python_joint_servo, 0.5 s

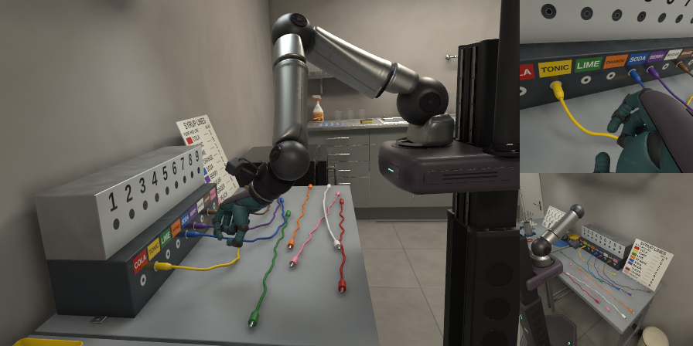R joints 0 60 46 108 70 -69 -10, 537 203 98, 32 21 -92, 62 -78 4, 14, tips 17 26 107, 17 68 108, 6 43 74, -10 40 66, -21 39 60. Torso joints 805. Base. Camera 397 965 416, 7 -97 -21, -100 -5 -7
arm.servo_j([0.002, 1.048, 0.797, 1.882, 1.224, -1.204, -0.183])
arm.gripper.move(0.014)
arm.move_thumb(0.017, 0.026, 0.107)
arm.move_index(0.017, 0.068, 0.108)
arm.move_middle(0.006, 0.043, 0.074)
arm.move_ring(-0.010, 0.040, 0.066)
arm.move_little(-0.021, 0.039, 0.060)
torso.move(0.805)
base.move(0.000, 0.000, 0.000)

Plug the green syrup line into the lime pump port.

arm.servo_j([-0.096, 1.031, 0.834, 1.919, 1.149, -1.083, -0.391])
arm.move_thumb(0.017, 0.026, 0.106)
arm.move_index(0.017, 0.068, 0.107)
arm.move_ring(-0.010, 0.041, 0.065)
